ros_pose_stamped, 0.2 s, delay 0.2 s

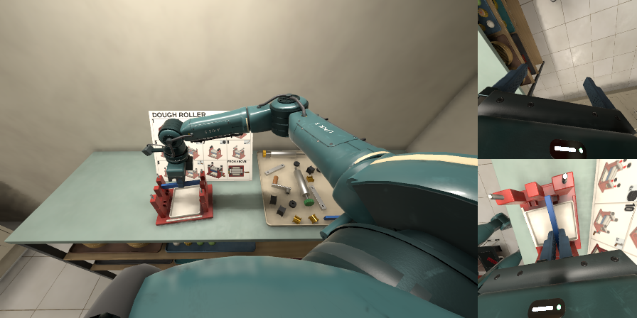R 508 -50 115, 5 13 -99, 93 -37 0, 8. L 275 419 253, 0 0 -100, -50 87 0, 110. Base. Head -31 43. Camera 100 -43 563, 62 -38 -69, -52 -86 0
right_pose: {position: {x: 0.5081, y: -0.0503, z: 0.1149}, orientation: {x: -0.826, y: -0.559, z: -0.057, w: 0.039}}
right_gripper: {position: 0.0079}
left_pose: {position: {x: 0.2749, y: 0.4191, z: 0.2533}, orientation: {x: -0.260, y: 0.966, z: -0.001, w: 0.002}}
left_gripper: {position: 0.1100}
base: {forward: 0.0000, left: 0.0000, turn_left: 0.000}
head: {pan: -0.542, tilt: 0.755}

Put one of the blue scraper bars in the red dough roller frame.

right_pose: {position: {x: 0.5080, y: -0.0503, z: 0.1069}, orientation: {x: -0.826, y: -0.559, z: -0.056, w: 0.040}}
right_gripper: {position: 0.0001}
left_pose: {position: {x: 0.2744, y: 0.4193, z: 0.2529}, orientation: {x: -0.259, y: 0.966, z: -0.001, w: 0.001}}
